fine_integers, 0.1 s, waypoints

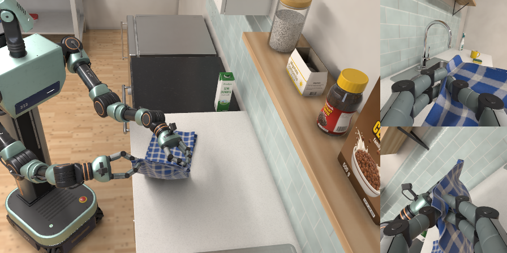R 753 -63 1196, 59 81 -1, 60 -44 -67, 0, tips 0 -8 146, 12 6 148, -12 6 148. L 875 63 1183, 93 -35 -9, -34 -93 10, 0, tips 0 8 146, 12 -3 148, -12 -4 146. Camera 1348 -702 2194, -38 62 -68, 80 59 9
75316,-6280,119568,-16867,-1723,-11243,0,0,-812,14602,1152,606,14764,-1152,577,14755,87488,6299,118283,20981,-2712,18835,0,0,810,14588,1152,-329,14775,-1151,-372,14599

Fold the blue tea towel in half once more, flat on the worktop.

76356,-6300,127000,-17013,-2576,-11980,0,0,1101,13625,1152,-984,14013,-1151,-993,14010,88162,6582,125355,20510,-1881,19064,0,0,-1064,13636,1152,1230,13969,-1151,771,13988
